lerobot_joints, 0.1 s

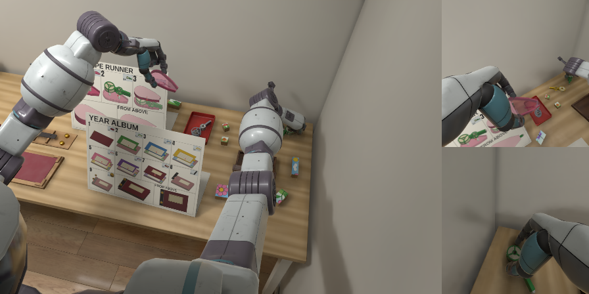R joints 58 11 -10 32 -27 -77 117, 884 -473 23, 33 -10 -94, -28 -96 0, 33, tips 21 21 153, 21 95 155, 9 54 92. L joints 62 23 -39 91 49 -81 31, 783 29 349, -7 -25 -97, -96 28 -1, 31, tips 22 -22 153, 22 -91 155, 8 -56 78. Torso joints 569. Base. Camera -3 -238 1007, 61 4 -79, 9 -100 1
{"right_j1.pos": 57.8, "right_j2.pos": 10.8, "right_j3.pos": -10.0, "right_j4.pos": 32.3, "right_j5.pos": -27.1, "right_j6.pos": -76.8, "right_j7.pos": 116.7, "right_grip.pos": 27, "right_thumb_x.pos": 21.2, "right_thumb_y.pos": 21.3, "right_thumb_z.pos": 153.4, "right_index_x.pos": 21.4, "right_index_y.pos": 94.8, "right_index_z.pos": 155.0, "right_middle_x.pos": 8.8, "right_middle_y.pos": 53.9, "right_middle_z.pos": 92.3, "left_j1.pos": 62.1, "left_j2.pos": 23.3, "left_j3.pos": -38.7, "left_j4.pos": 91.4, "left_j5.pos": 48.5, "left_j6.pos": -81.4, "left_j7.pos": 30.7, "left_grip.pos": 26, "left_thumb_x.pos": 21.5, "left_thumb_y.pos": -22.4, "left_thumb_z.pos": 153.3, "left_index_x.pos": 21.7, "left_index_y.pos": -90.7, "left_index_z.pos": 154.7, "left_middle_x.pos": 8.4, "left_middle_y.pos": -56.0, "left_middle_z.pos": 78.4, "t1.pos": 568.6, "forward.pos": 0.0, "left.pos": 0.0, "turn_left.pos": 0.0}

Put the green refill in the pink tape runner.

{"right_j1.pos": 57.8, "right_j2.pos": 10.8, "right_j3.pos": -10.0, "right_j4.pos": 32.4, "right_j5.pos": -27.1, "right_j6.pos": -76.8, "right_j7.pos": 116.7, "right_grip.pos": 15, "right_thumb_x.pos": 21.2, "right_thumb_y.pos": 33.0, "right_thumb_z.pos": 153.4, "right_index_x.pos": 22.5, "right_index_y.pos": 83.7, "right_index_z.pos": 155.0, "right_middle_x.pos": 8.8, "right_middle_y.pos": 54.2, "right_middle_z.pos": 91.7, "left_j1.pos": 62.1, "left_j2.pos": 23.4, "left_j3.pos": -38.7, "left_j4.pos": 91.4, "left_j5.pos": 48.5, "left_j6.pos": -81.4, "left_j7.pos": 30.7, "left_grip.pos": 13, "left_thumb_x.pos": 24.8, "left_thumb_y.pos": -62.3, "left_thumb_z.pos": 142.3, "left_index_x.pos": 27.7, "left_index_y.pos": -52.8, "left_index_z.pos": 142.5, "left_middle_x.pos": 8.5, "left_middle_y.pos": -56.0, "left_middle_z.pos": 78.3, "t1.pos": 568.6, "forward.pos": -0.2, "left.pos": 0.1, "turn_left.pos": 0.0}
